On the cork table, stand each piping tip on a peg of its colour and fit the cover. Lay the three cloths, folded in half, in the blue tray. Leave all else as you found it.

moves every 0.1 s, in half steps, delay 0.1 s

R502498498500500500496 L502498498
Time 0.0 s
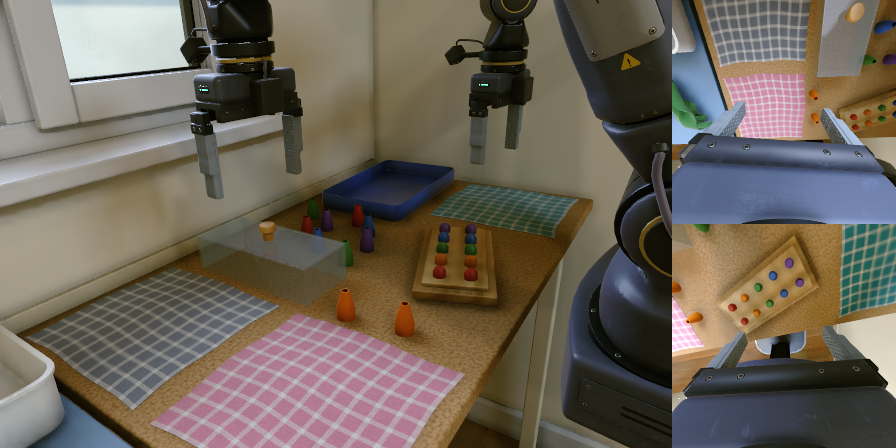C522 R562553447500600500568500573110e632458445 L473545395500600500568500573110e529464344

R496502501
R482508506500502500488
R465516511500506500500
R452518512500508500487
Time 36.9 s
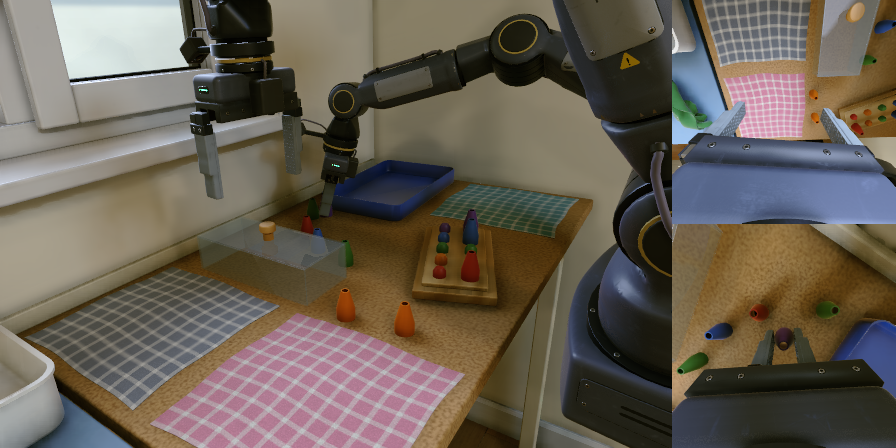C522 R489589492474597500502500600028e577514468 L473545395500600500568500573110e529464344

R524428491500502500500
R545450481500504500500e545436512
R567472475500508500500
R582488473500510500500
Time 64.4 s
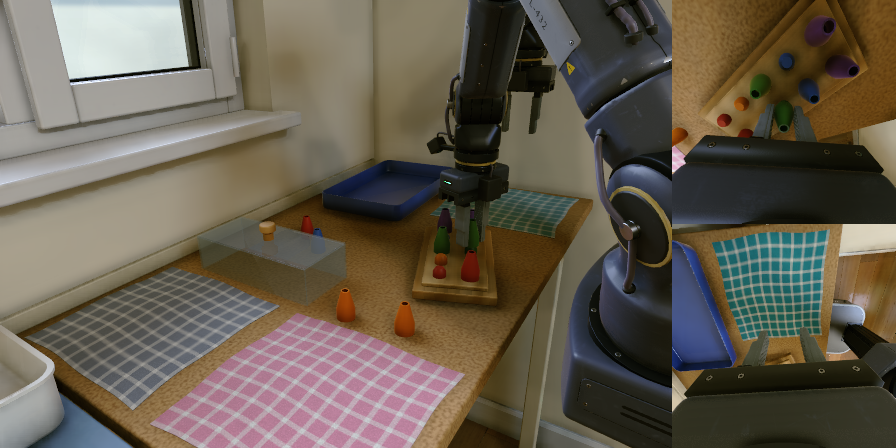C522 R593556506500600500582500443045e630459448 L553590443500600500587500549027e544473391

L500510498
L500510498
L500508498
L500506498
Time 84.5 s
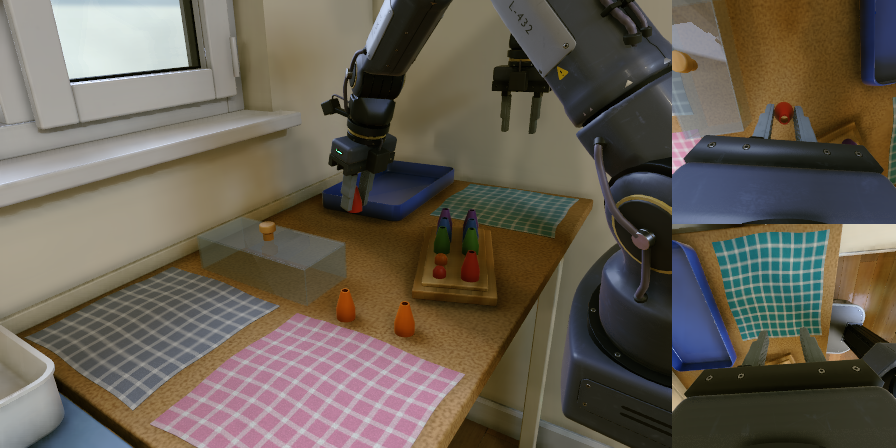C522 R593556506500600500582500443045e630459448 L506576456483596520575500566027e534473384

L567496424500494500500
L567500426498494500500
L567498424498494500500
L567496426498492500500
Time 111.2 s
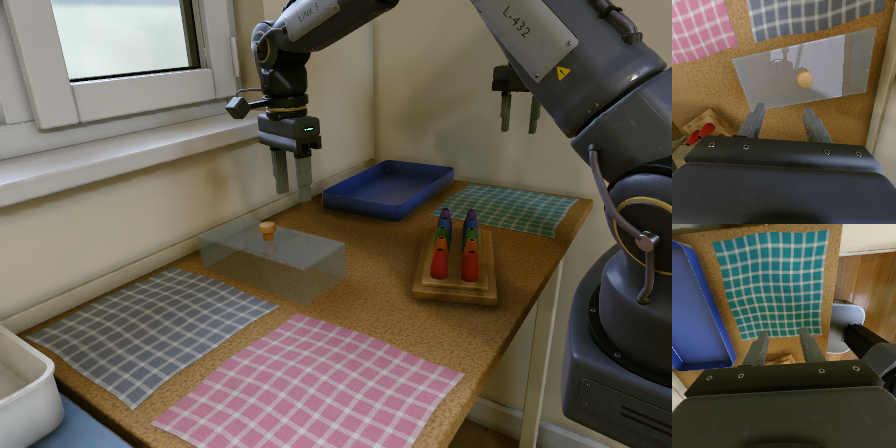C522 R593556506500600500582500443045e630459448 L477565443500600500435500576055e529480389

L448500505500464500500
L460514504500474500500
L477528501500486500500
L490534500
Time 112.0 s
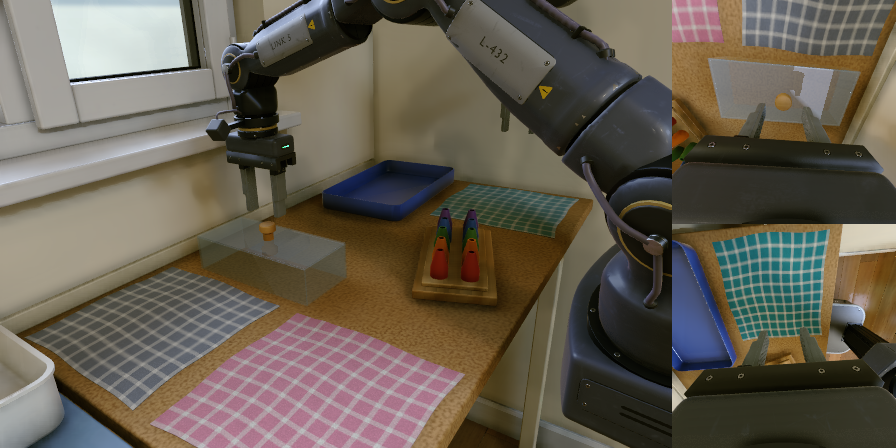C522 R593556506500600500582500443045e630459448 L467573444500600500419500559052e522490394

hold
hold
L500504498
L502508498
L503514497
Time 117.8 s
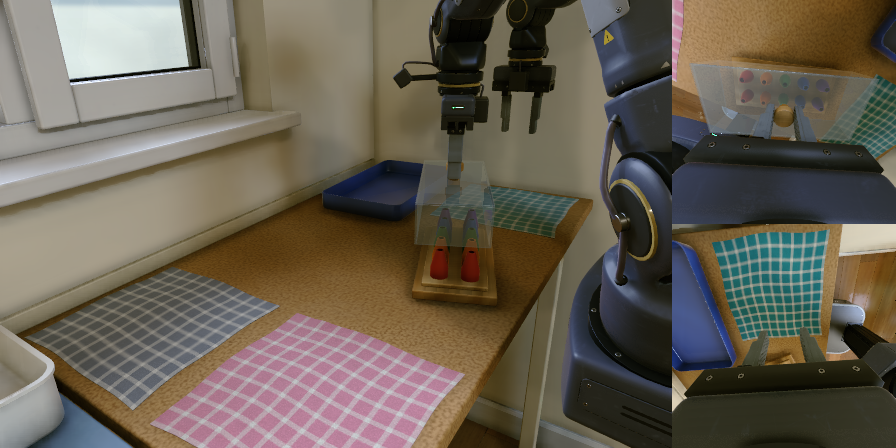C522 R593556506500600500582500443045e630459448 L546560445499600500524500597027e553462377

L507520497
L500512498500500500500
hold
hold
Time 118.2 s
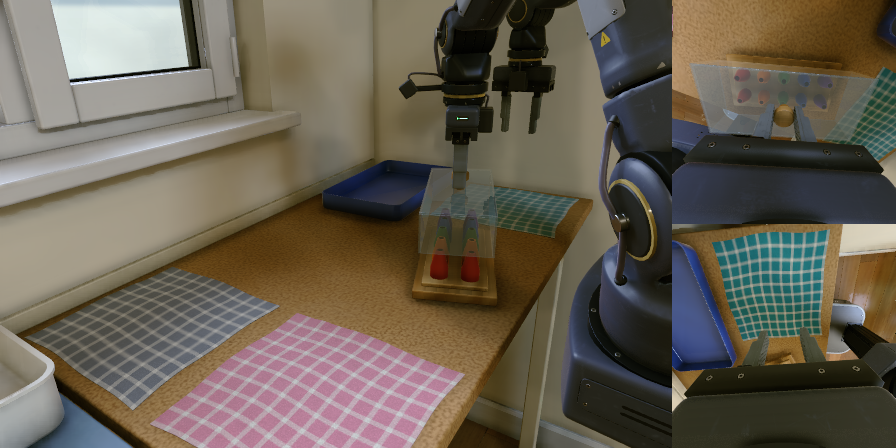C522 R593556507500600500582500443045e629459448 L548564445500600500526500596027e553462379

hold
L498502498
L498506498
L498514498
L501520496
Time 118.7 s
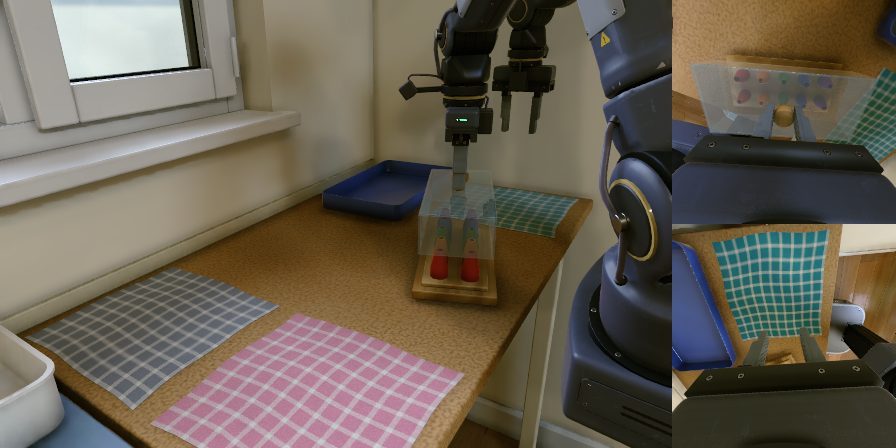C522 R593556506500600500582500443045e630459448 L547565445500600500526500596027e553463380

L501528496
L498532498
L498532498
L498526498
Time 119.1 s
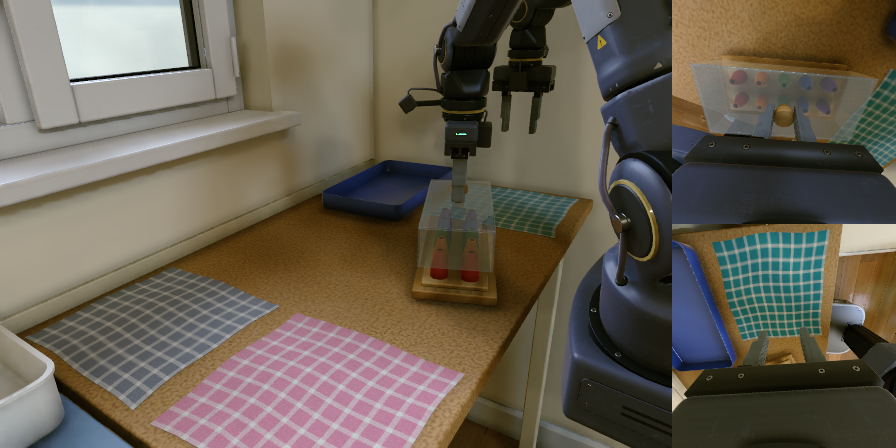C522 R593556506500600500582500443045e630459448 L547571445500600500526500596027e553464383

L500518498
L500510498
L500504498
hold
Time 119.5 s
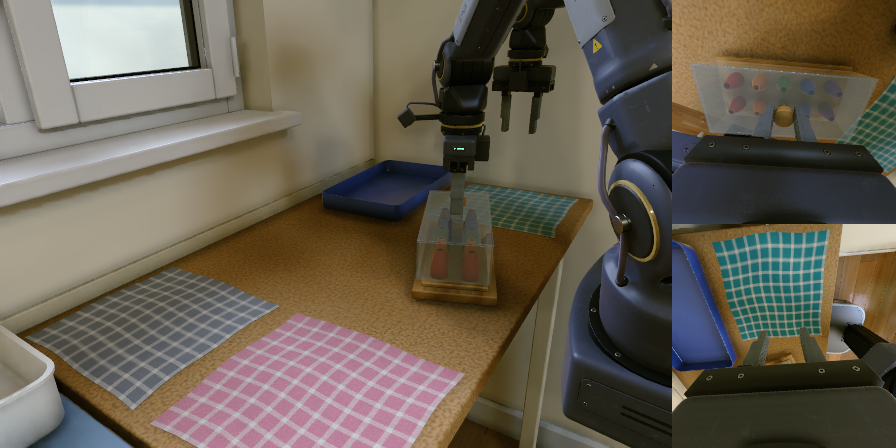C522 R593556506500600500582500443045e630459448 L547575445500600500526500596027e553466385

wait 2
L501498496
L503498495
L504500493
L503502495
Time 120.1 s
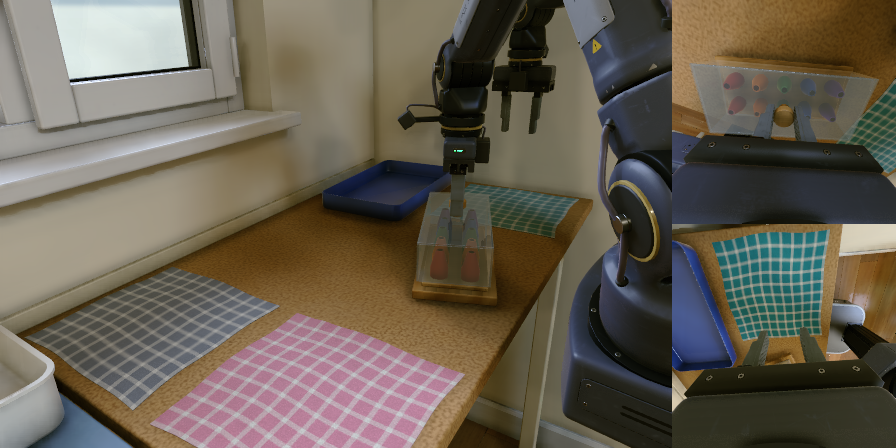C522 R593556506500600500582500443045e630459448 L547576444500600500526500596027e553466385

L500504498
L500504498
L500502498
L500502498
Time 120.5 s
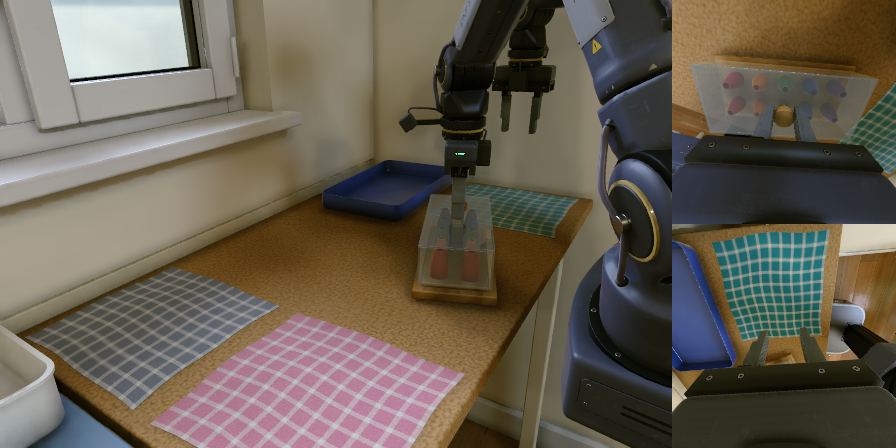C522 R593556507500600500582500443045e630459448 L547577444500600500526500596027e553466386

L500504500
L498504500
hold
L498500498
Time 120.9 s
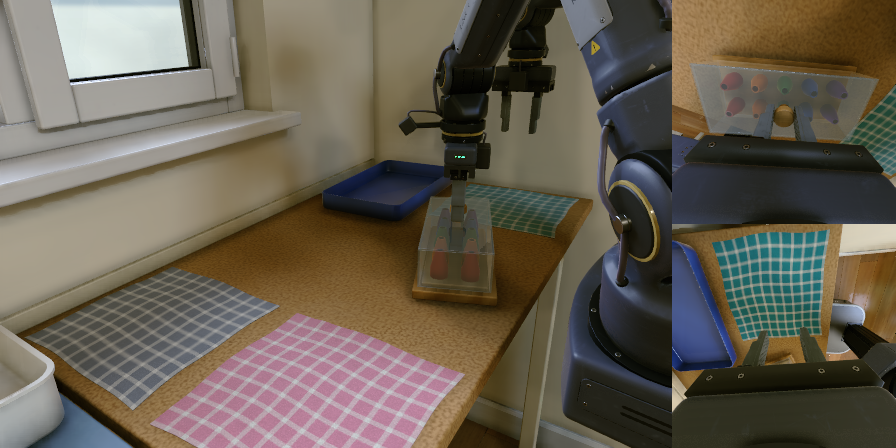C522 R593556506500600500582500443045e630459448 L547578444500600500526500596027e553467387

L501500496
hold
L500500498
L500502498
hold
L501504496
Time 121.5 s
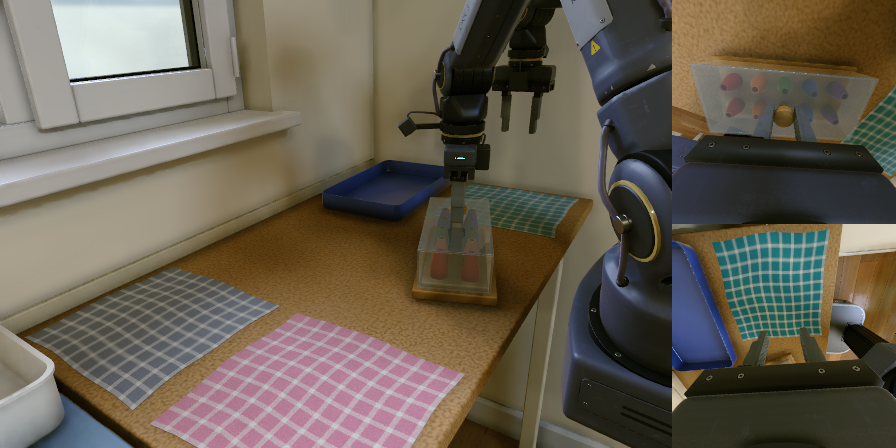C522 R593556506500600500582500443045e630459448 L547579444500600500526500596027e553467387

L500498498
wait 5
L501498496
hold
L503500497
hold
hold
L500502498
L500504498
L500506498
hold
hold
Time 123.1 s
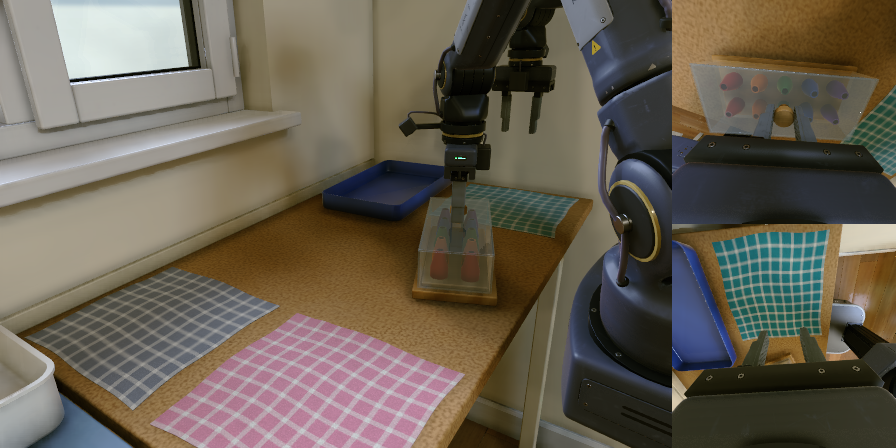C522 R593556506500600500582500443045e629459448 L547579444500600500526500596027e553467387

L500498498
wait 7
L500498498500500500519
hold
hold
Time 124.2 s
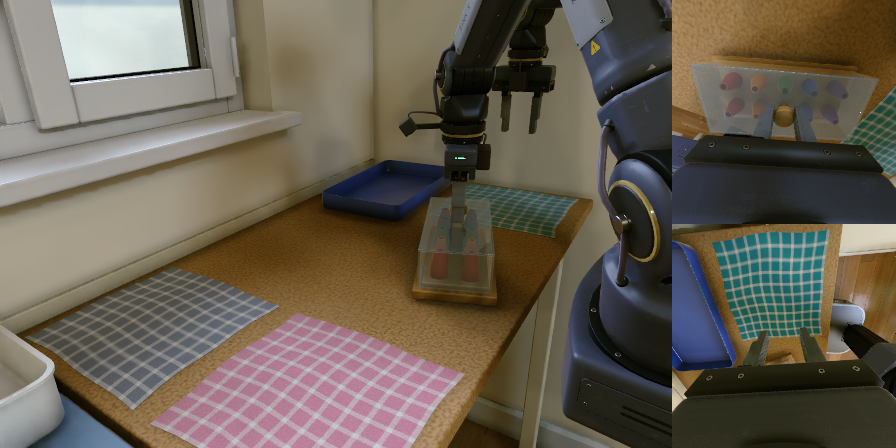C522 R593556506500600500582500443045e630459448 L547579444500600500526500596027e553467387

hold
hold
hold
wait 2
R500498498500500500504 L499492496
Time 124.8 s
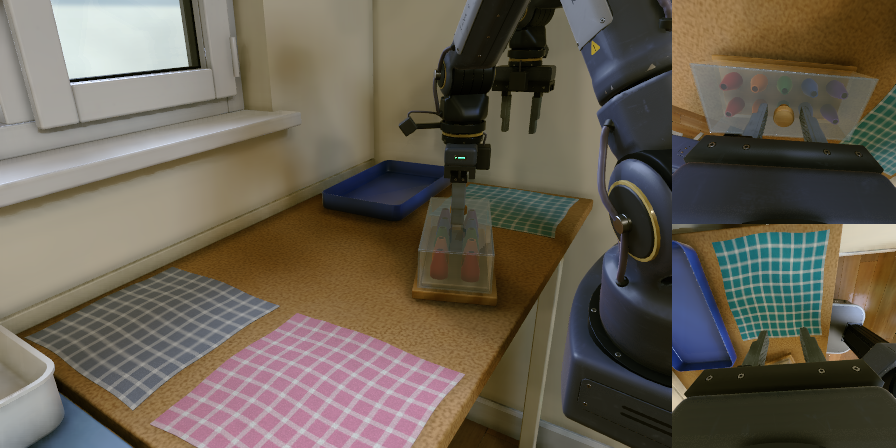C522 R593556506500600500582500443045e630459448 L547579444500600500526500596046e553467387

L499484496
L501470496
R501498496500500500497 L501458496
L496450489500502500500
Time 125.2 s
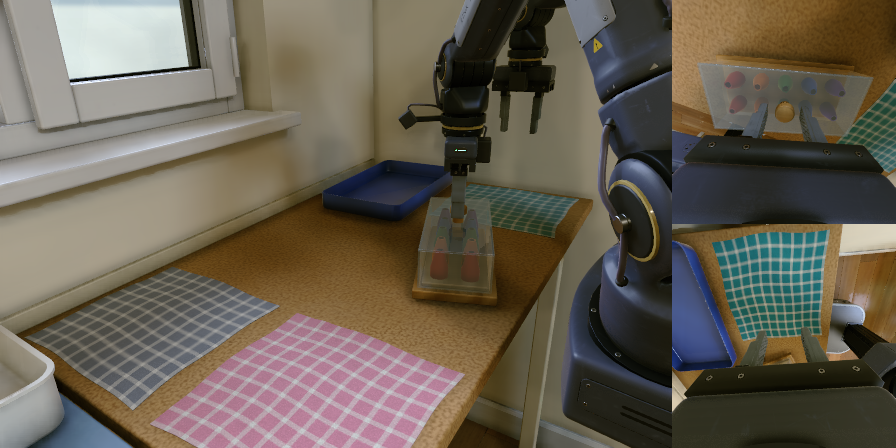C522 R593556507500600500582500443049e629459449 L547574444500600500526500596046e553465385

R499498496500500500496 L490452479500504500500
R492498488500500500506 L482462471500514500500
R484498480 L475474464500524500500
R472500467 L467488454500530500500
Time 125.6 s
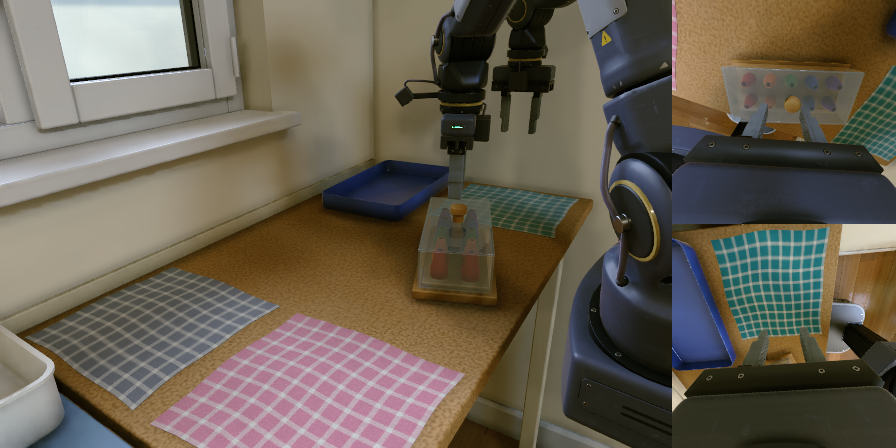C522 R592556505500600500582500443045e629459448 L545566440500600500533500594046e552462377

R464502458 L462496447500530500500
R456502448 L461500445500530500500
R449504440 L457502442500532500500
R444504435 L457502444500532500500
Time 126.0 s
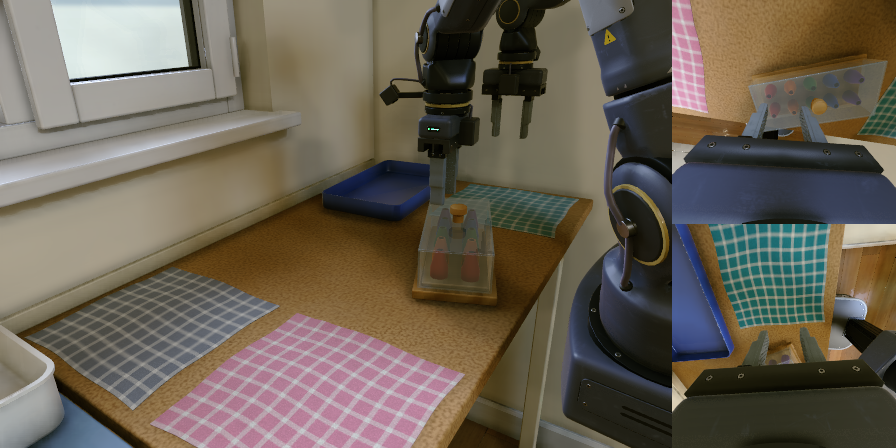C522 R584557496500600500582500443045e628458446 L537565430500600501553499585046e547460368

R443502434 L458502446500530502500
R443504432 L460502446500530502500
R445506433 L460502446500530500500
R445504433 L462502447500528500500
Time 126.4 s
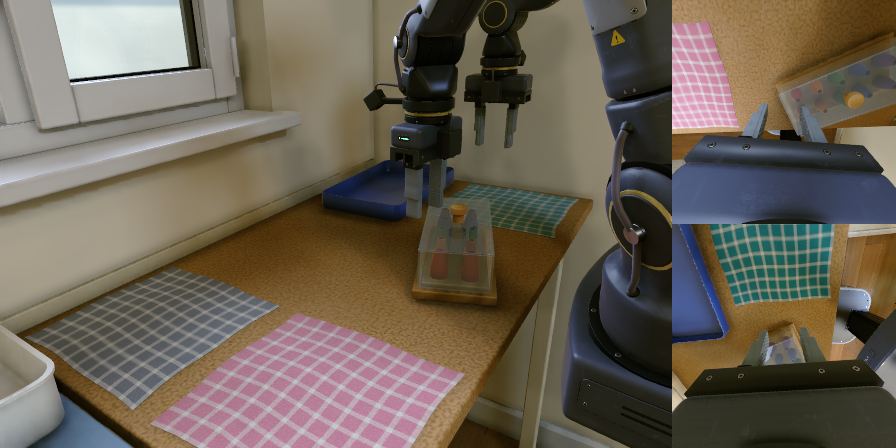C522 R572558483501600500582499443045e624458441 L528566418500600501570500571046e543459359

R441502430 L462502447500530500500
R443502431 L463502445500530502500
R445504431500500500504 L459504442500530502500
R449504434 L459502442498530500500
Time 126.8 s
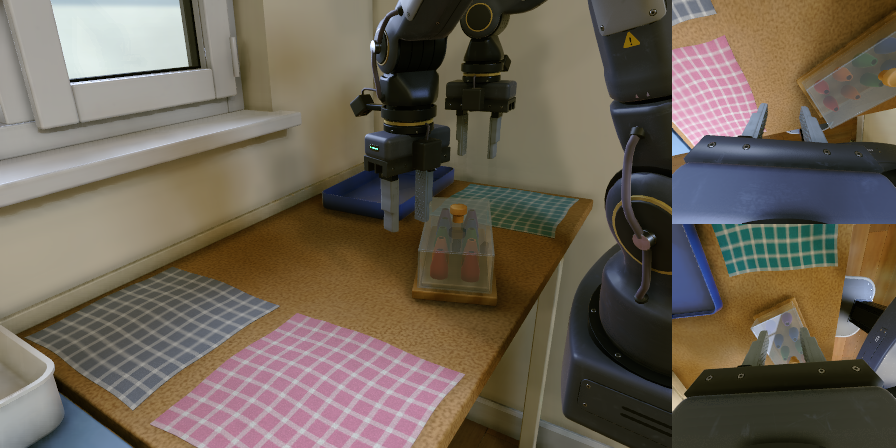C522 R561559471501600500582499443045e618458437 L521566409500600501582499557046e541459350

R449504434 L459500444498530500500
R448504436500502502500 L460500446500530500500
R449504440 L462502447500530502500
R448502438500500502497 L462502447500530502500
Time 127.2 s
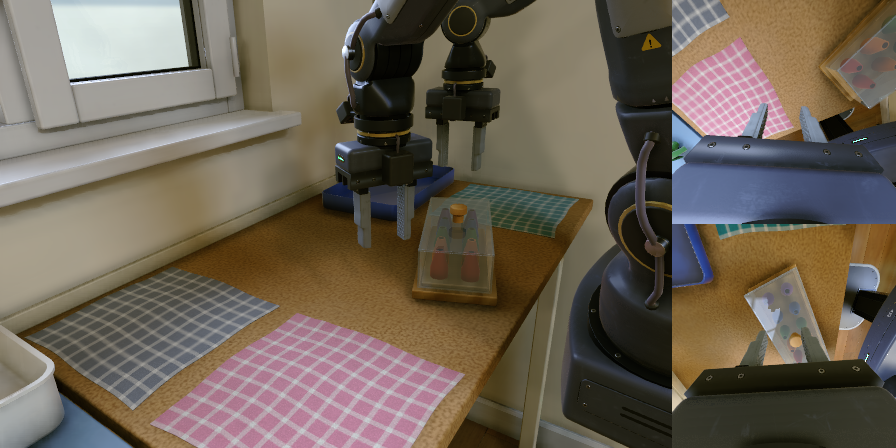C522 R549560456500600500581500442049e611459431 L511567396501600501594499535046e540459343

R446504429 L463502445500530500500
R448504429 L463502445500530500500
R450506430 L463500445500530502500
R451508432 L463500445500530502500
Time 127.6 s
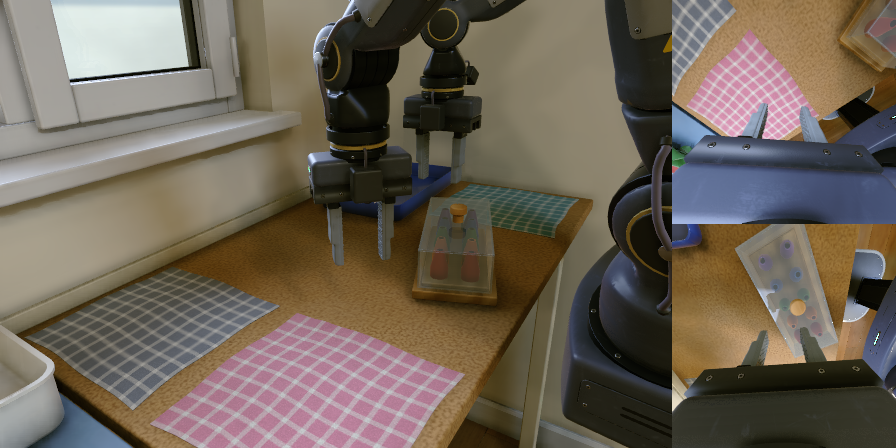C522 R539561443500600500582500442046e603462425 L504568386501600501599499517046e540459337

R454512431500500500500 L465500443498530500500
R456514429 L463502443498530500500
R458514428 L461504445500530502500
R460512428 L459506444500530502500
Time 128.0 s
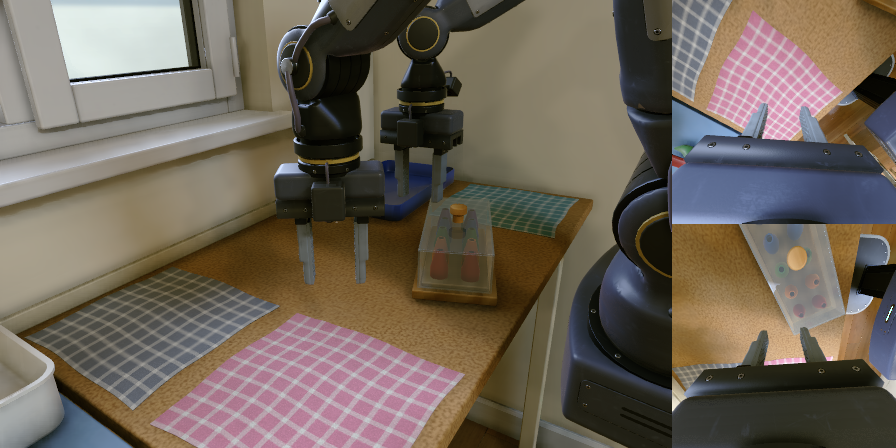C522 R528564429501600500582500442046e595466417 L496568374501600500600499495046e540459334

R460512428 L459506444500532500500
R461512426 L460502446500532500500
R459512424 L464500449500530502500
R460512422 L462500447500530502500
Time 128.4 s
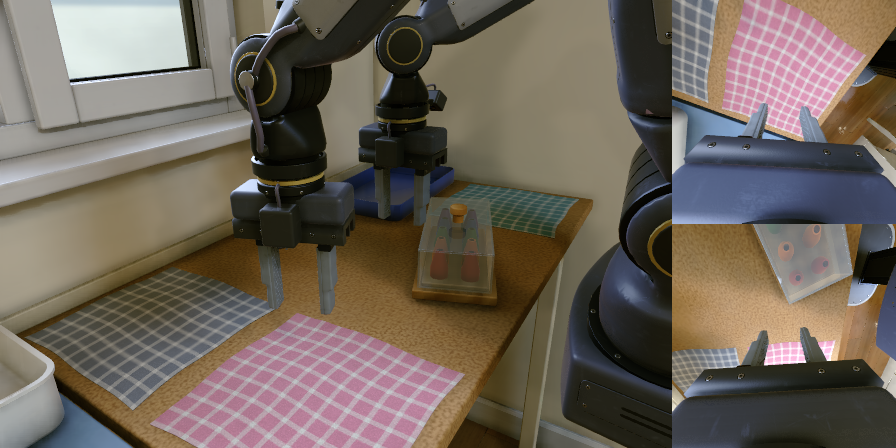C522 R518567411501600500582500442046e589471409 L486570362500600501595500470046e539460332

R459514426 L463504445500530500500
R456516427 L463508445500530500500
R457520433 L467514452500530502500
R465526445 L473526462500524502500
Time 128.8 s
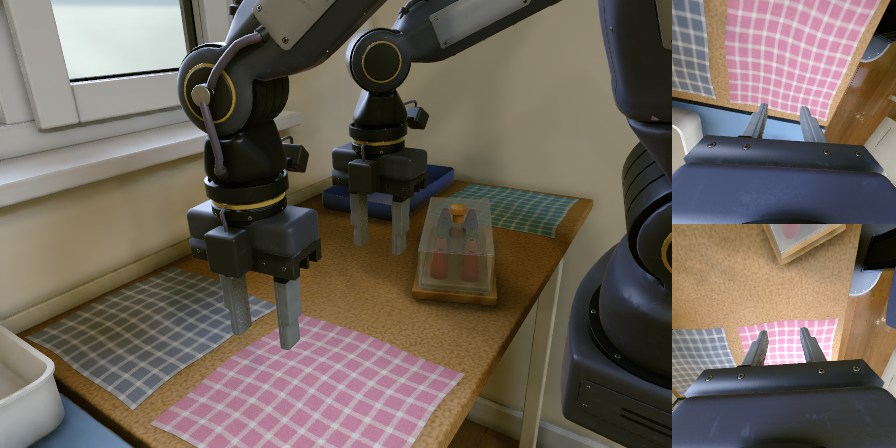C522 R509570396501600500582500442046e582479401 L478571350501600501587500451046e536462331

R473532455 L482538471498516500500
R479542465 L488552479498508500500
R484554472 L497562487500504502500
R492566482 L504570493
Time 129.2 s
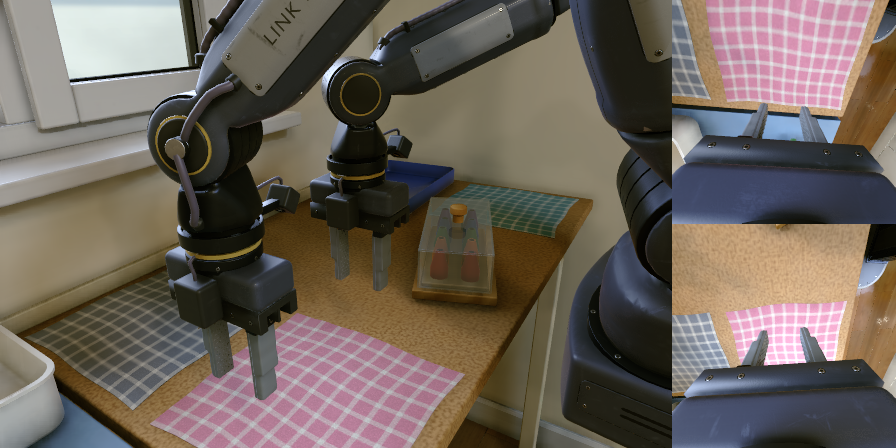C522 R504576388501600500582500442046e575488396 L474579345501600500582499442046e529465332

R496574489 L504572499
R501572496 L502564502
R500562500 L502552502
R502546500 L502536500
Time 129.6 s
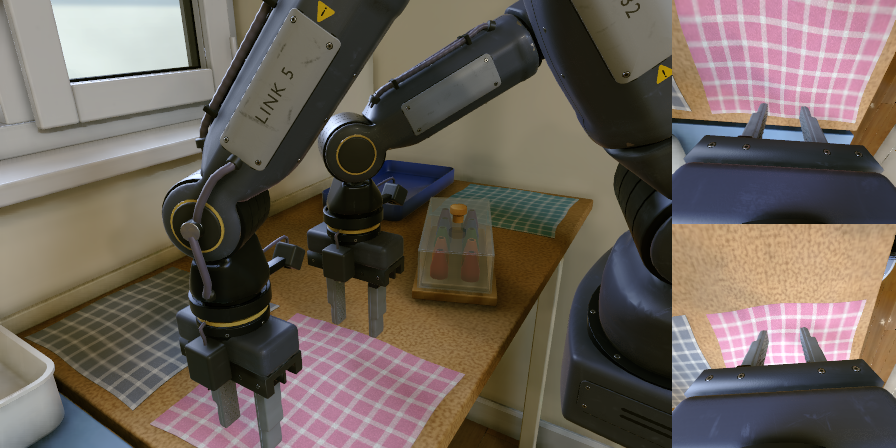C522 R502593385501600500582500442046e571496394 L474595344500600500581500442046e520471335

R503532503 L504526501
R506516501 L502512500
R504504501
hold
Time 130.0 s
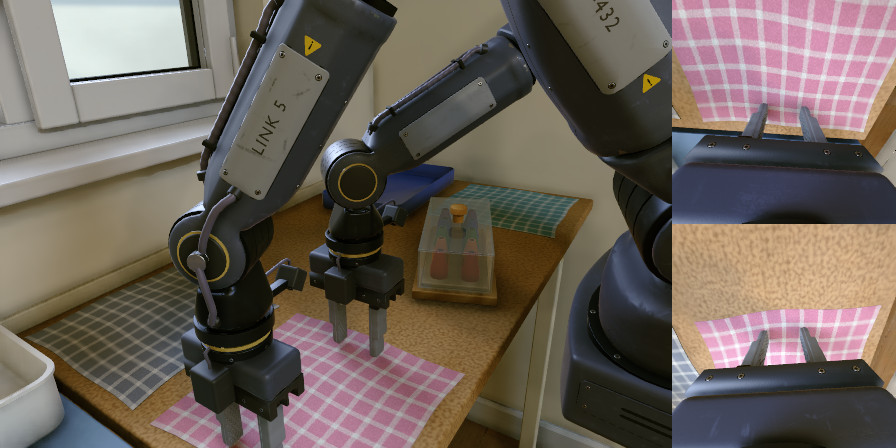C522 R502599385500600500582500442046e569499393 L474600344500600500581500442046e515475336

hold
hold
hold
R503498503 L504496501
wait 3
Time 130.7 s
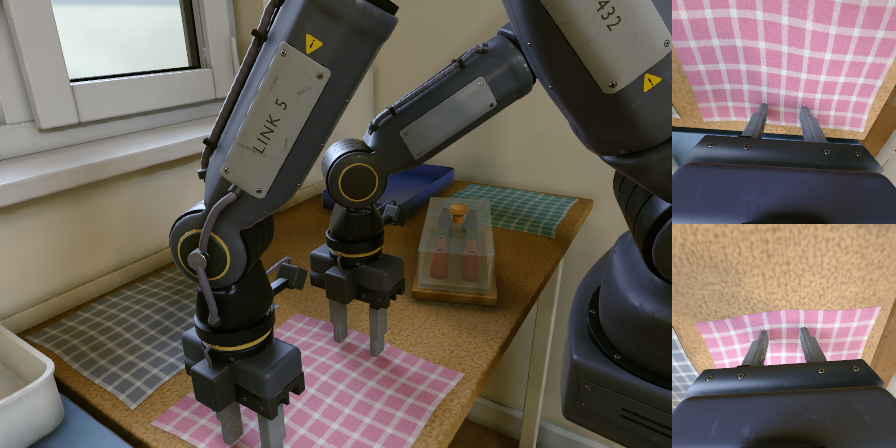C522 R502599386500600500582500442046e569499394 L474599345500600500581500442046e516474336

L502500500
R502504500 L502504500
R502510500 L502510500
R502512498 L502510500
R502508498 L502506500
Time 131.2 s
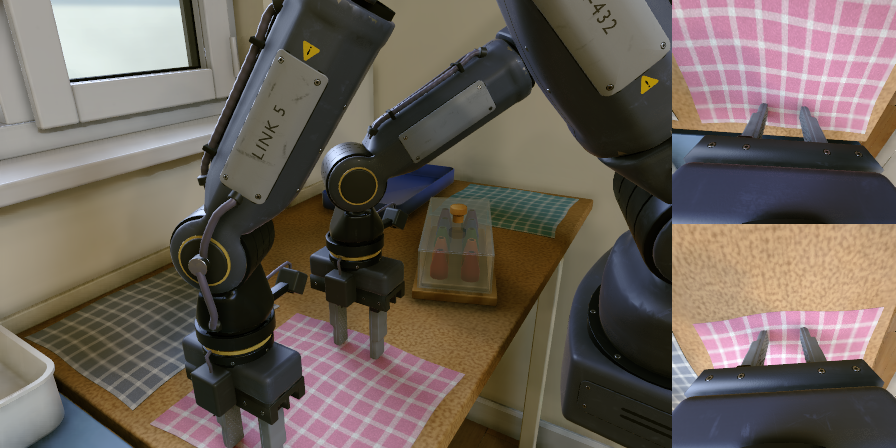C522 R502600386500600500582500442046e568500394 L474601345500600500581500442046e515475336

R502506500
R502508500
hold
R502506500 L502504500
hold
R502504500500500500495 L502504500500500500494
L502502500
hold
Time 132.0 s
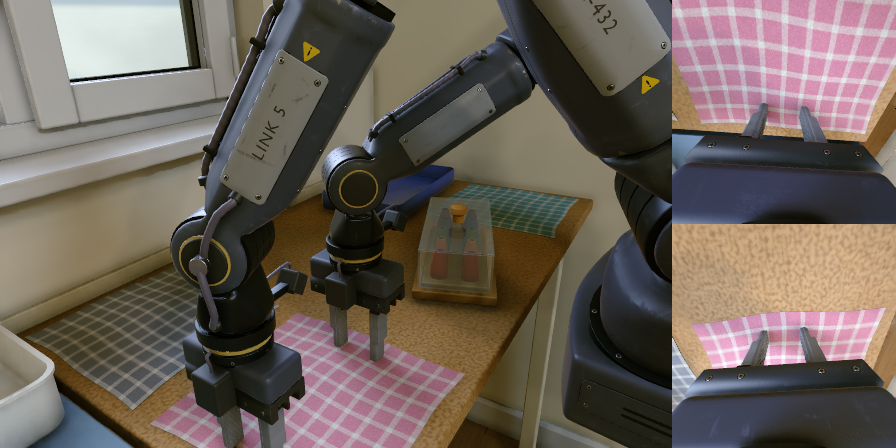C522 R502601386500600500582500442046e568501393 L474601345500600500581500442046e514475336

hold
hold
L504504501
R504504499500500500494 L504504501500500500495
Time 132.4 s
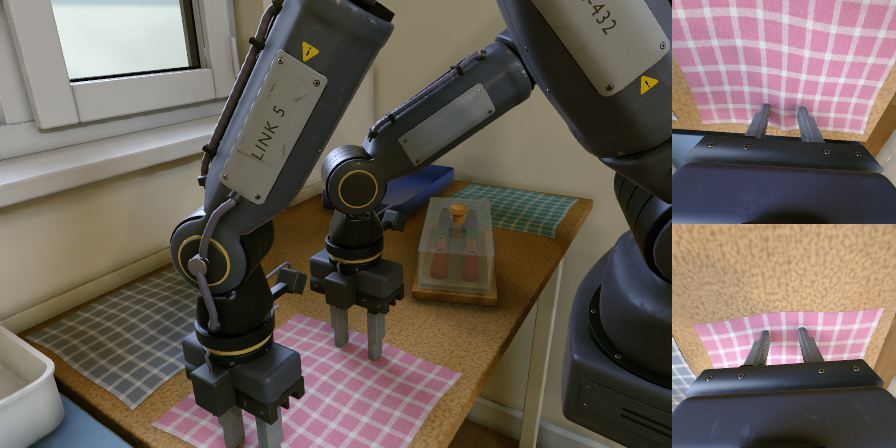C522 R502601386500600500582500442041e568501393 L474601345500600500581500442040e514475336

hold
R504504501500500500495 L502502500500500500494
hold
R504504501500500500494 L504504501500500500494
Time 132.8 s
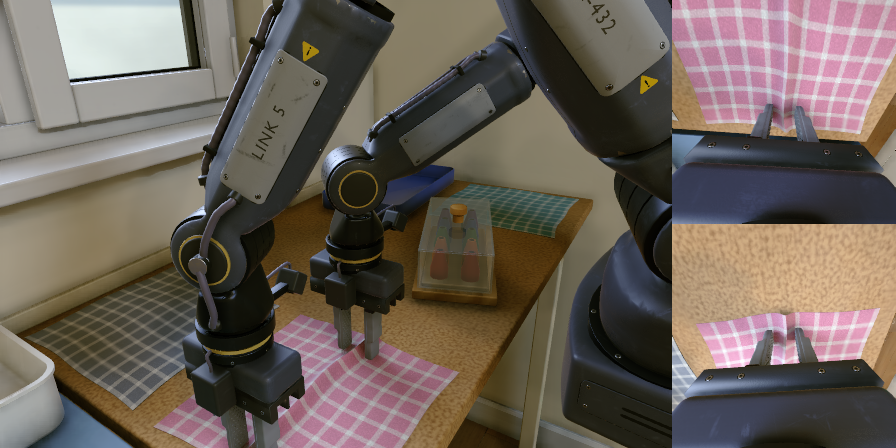C522 R502601386500600500582500442031e568501393 L474601345500600500581500442031e514475336

hold
R504506501500500500494 L504502501500500498495
hold
R504504501500500500494 L502504500502500500494
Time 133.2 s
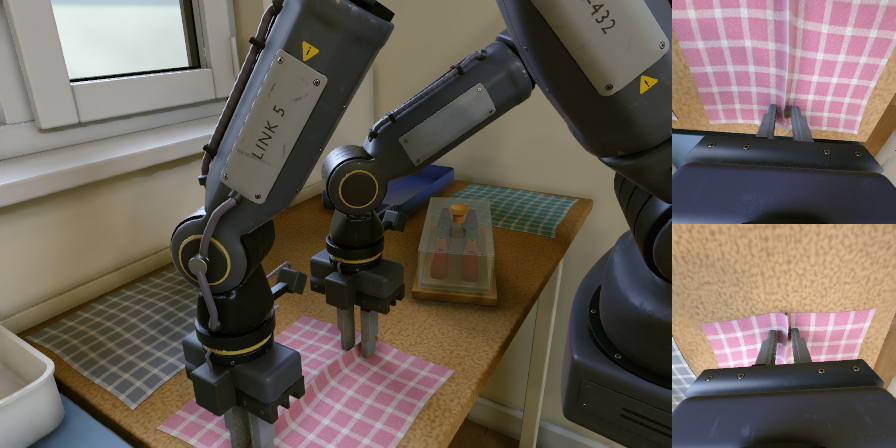C522 R502601386500600500582500442021e568500393 L474601345500600500581500442021e514475336

hold
R504504501500500500495 L504504499500500500495
R504506501
R504506501500500500497 L504502499500500500497
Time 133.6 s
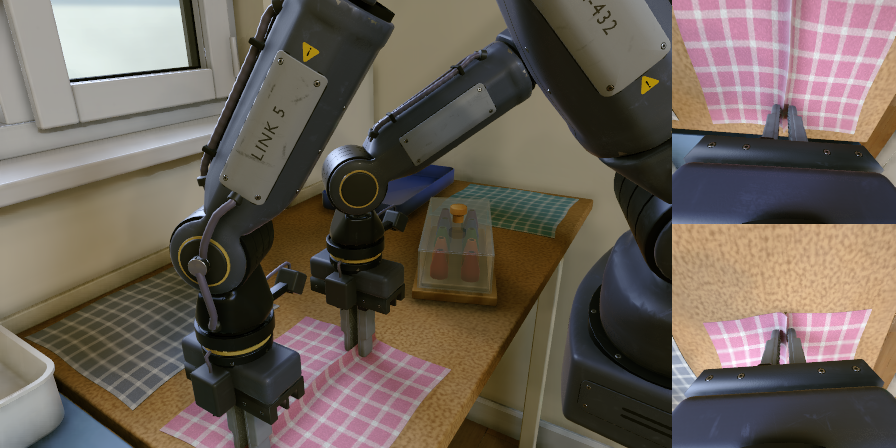C522 R502601386500600500582500442011e568500393 L474601345500600500581500442011e514475336

hold
R502504500 L502504500500500500497
hold
hold
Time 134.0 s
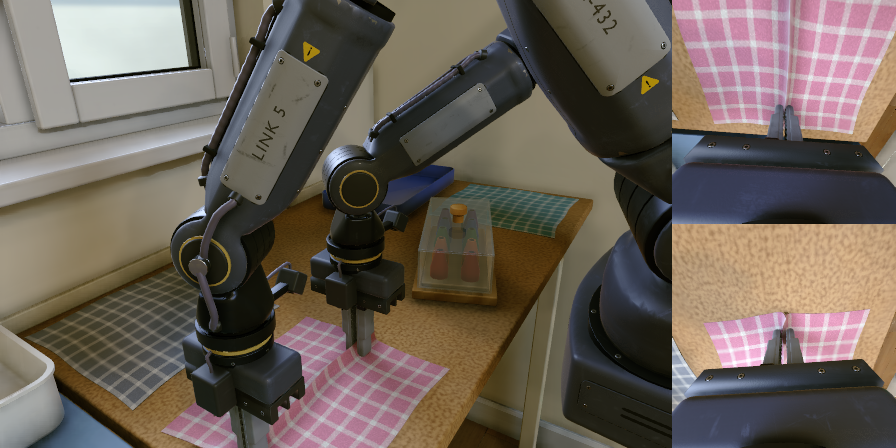C522 R502601386500600500582500442006e568500393 L474601345500600500582500442002e514475336

R502506500
hold
L502502500500500500490
R502504500
L502504500
hold
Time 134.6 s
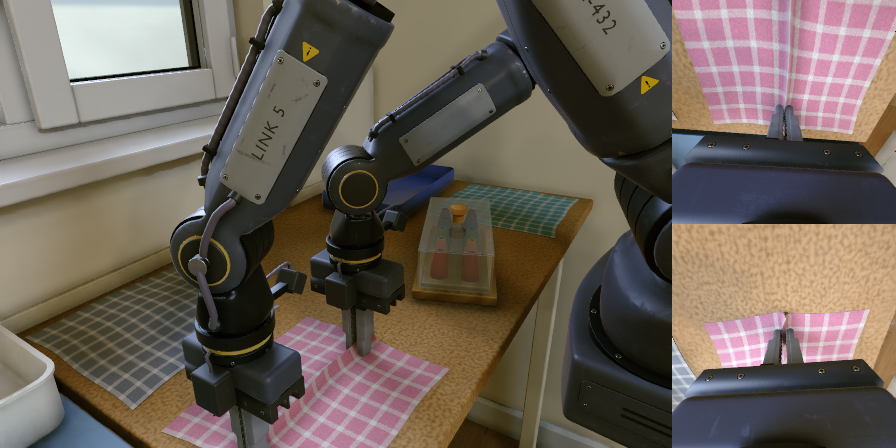C522 R502601386500600500582500442006e568501393 L474601345500600500582500442002e514475336

hold
hold
hold
L502502500
R502506500
hold
R502504500 L502504500
hold
hold
hold
hold
L502502500
R502506500
L502504500
R502504500
hold
hold
hold
L502502500
hold
hold
L502504500
hold
R502506500
hold
hold
R502504500
L502502500
hold
L502504500
hold
hold
hold
R502506500 L502502500
hold
L502504500
R502504500
hold
hold
hold
L502502500
hold
hold
L502504500
hold
R502506500
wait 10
R502498500
hold
R502500500500500500495
hold
hold
R502500500500500500515
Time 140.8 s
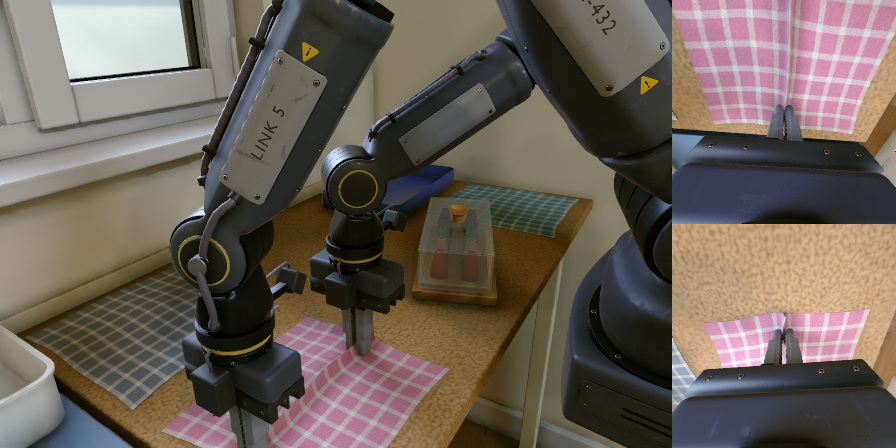C522 R502601386501600500582500442005e568501393 L474601345500600500582500442002e514475336

R502500500500500500508
hold
hold
hold
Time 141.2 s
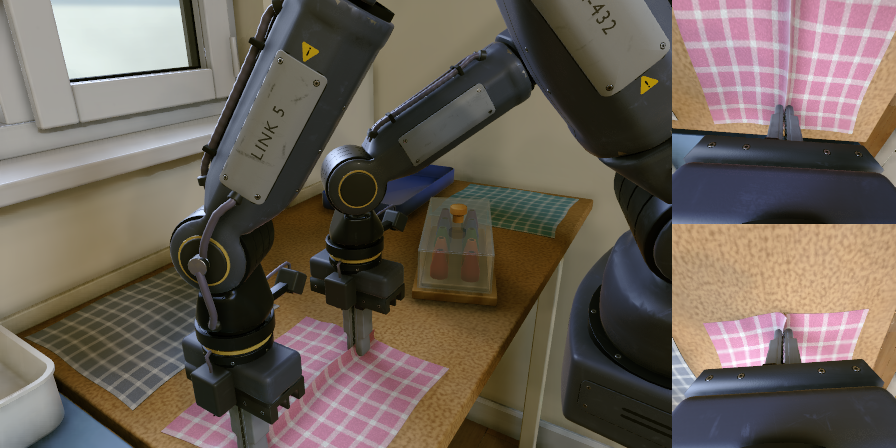C522 R502601386501600500582500442002e568501393 L474601345500600500582500442002e514475336

hold
R502500500500500502494
R502500500500500502494
R502500498500500500500
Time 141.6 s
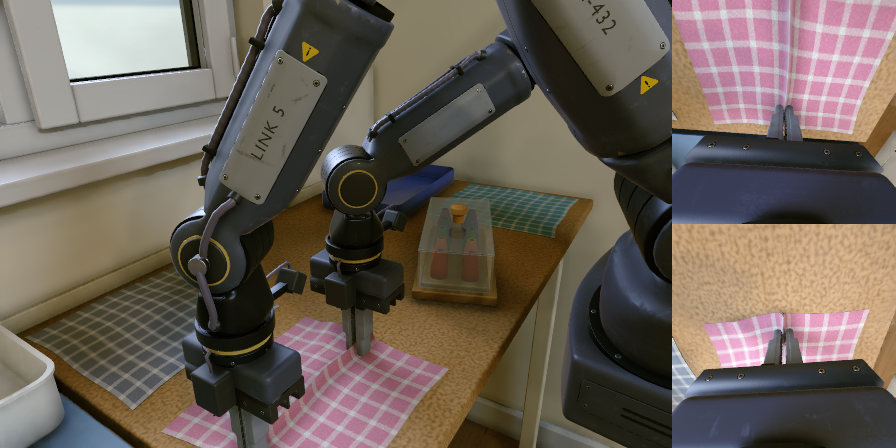C522 R502601386501600500582500442005e568500393 L474601345500600500582500442002e514475336

hold
hold
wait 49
R502498500 L502502500
R502488500e500490500 L502492500e496492499
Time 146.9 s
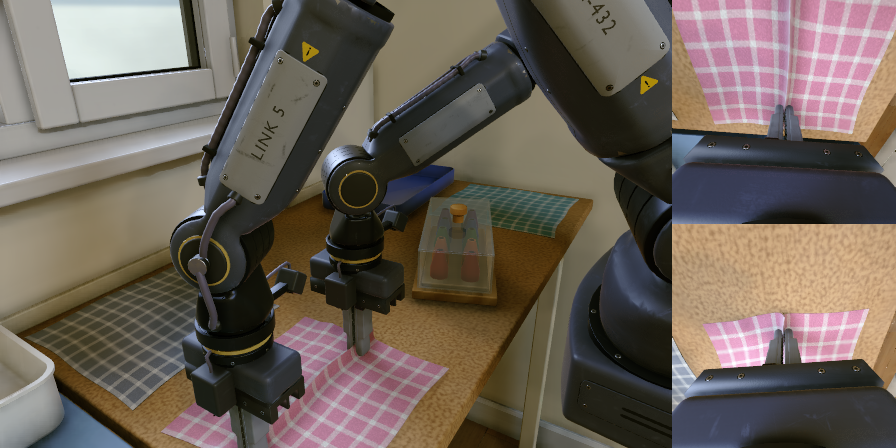C522 R502601386500600500582500442003e568501393 L474601345500600500582500442002e514475336

R502470500e500472500 L502474500e496476499
R502454500e500458500 L504456501e498460498
R504444501e500452500 L504446501e502452498
R504448501e500454500 L504446499e502454498
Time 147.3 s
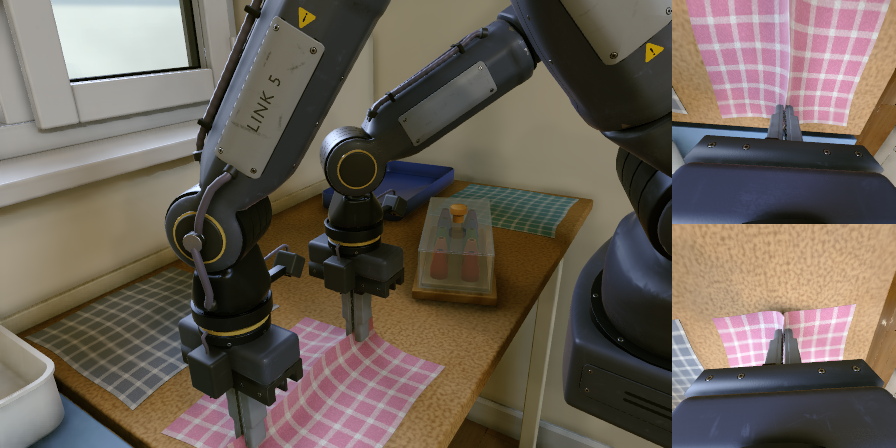C522 R502594386500600500582500442003e568495393 L474594345500600500582500442002e515470336

R502454500e498458500 L502452500e498458500
R502468500e496466499 L502466500e489466502
Le489484504
hold
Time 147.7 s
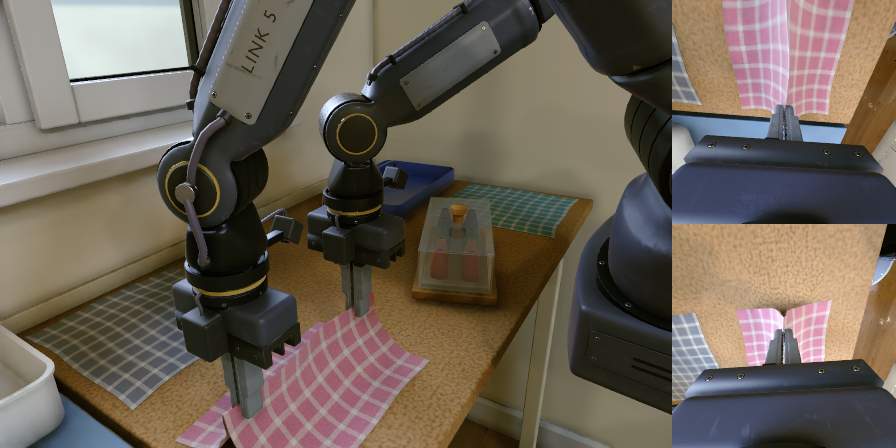C522 R502586386500600500582500442003e568486393 L474586345500600500582500442002e515461336

hold
hold
hold
hold
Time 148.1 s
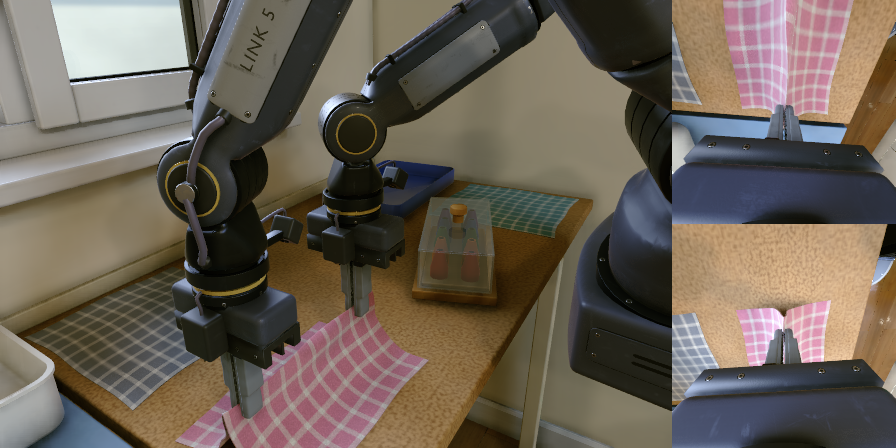C522 R502586386500600500582500442003e568485393 L474586345500600500582500442002e514461336

hold
R502488498 L502488500
R504476499 L500476500
R506460501 L502462500
R505450503 L503450503
R502436502 L503436503
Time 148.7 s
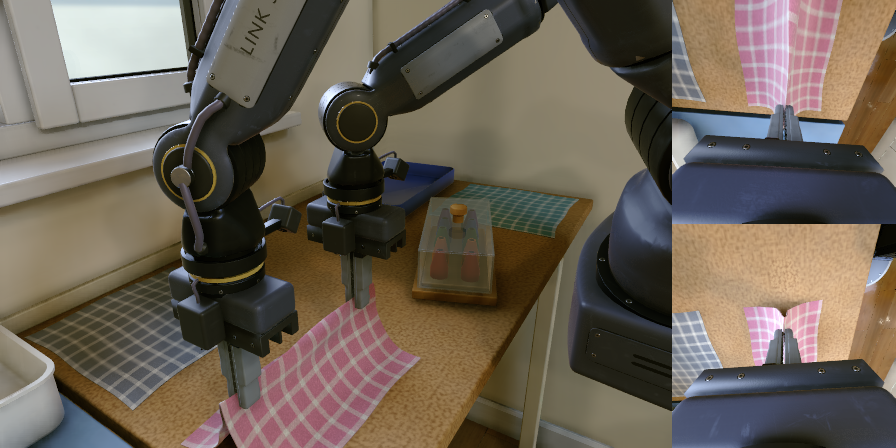C522 R502582385500600500582500442003e570483393 L474582345500600500582500442002e517458335

R500428502 L503428503500502500500
R499428504 L501430506
R496436509 L499436514
R494448517 L495444523
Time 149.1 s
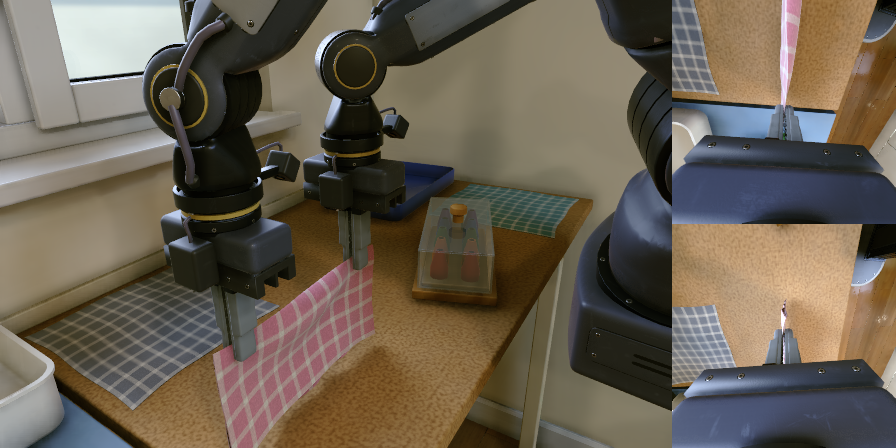C522 R502568386500600500582500442003e573477395 L474569345500600500581500441002e526452333

R492458527 L489454530
R490470539 L485464540
R484476548 L480470547
R480486557 L476482552
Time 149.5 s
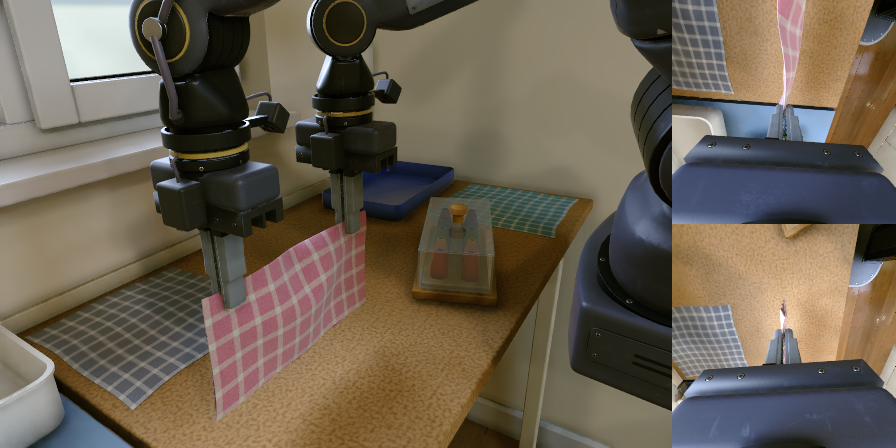C522 R500560390500600500582500442003e574474398 L472560350500600500581500441002e529450333

R476492562 L473492558
R473498568 L472496564
R471500569500500502500 L469498567
R469500569 L467498567
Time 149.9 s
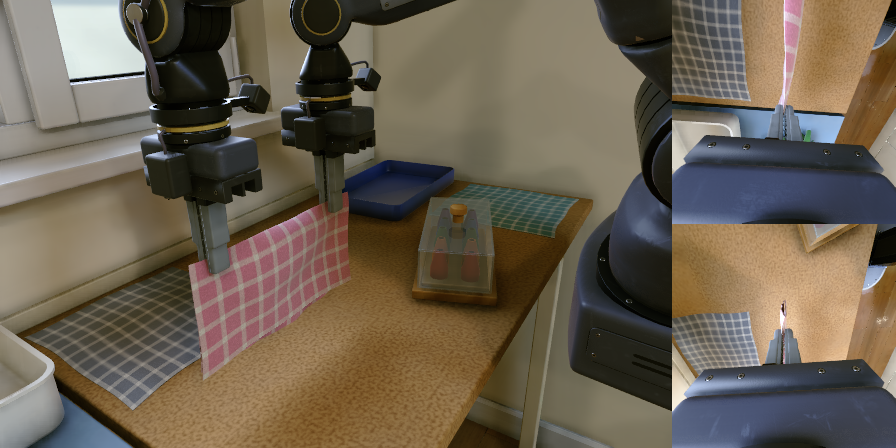C522 R494557404501600500582500442003e570477405 L465557364500600500581500441002e524452339

R467498569 L466498571
R474498566 L473500568
R484498566 L481500568
R498498565 L494500566
